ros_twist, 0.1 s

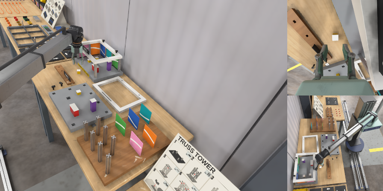R 506 -887 75, 0 0 -100, -60 -80 0, 45. Base. Camera -575 -186 805, 44 -66 -61, -75 -64 15

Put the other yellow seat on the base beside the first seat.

twist: {linear: {x: -0.002, y: 0.004, z: -0.091}, angular: {x: 0.00, y: 0.00, z: 0.00}}
gripper: {position: 0.045}
cmd_vel: {linear: {x: 0.000, y: 0.000}, angular: {z: 0.00}}
